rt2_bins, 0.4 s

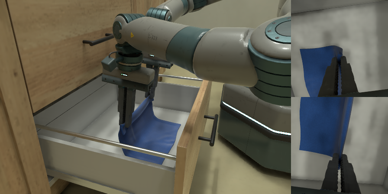R 525 250 224, 10 0 -99, 99 0 10, 7. L 529 452 224, 10 0 -100, 100 0 10, 7. Camera 279 958 558, 32 -85 -42, -94 -35 0

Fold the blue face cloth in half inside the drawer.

0 138 128 115 129 126 128 242 139 128 116 129 126 128 242
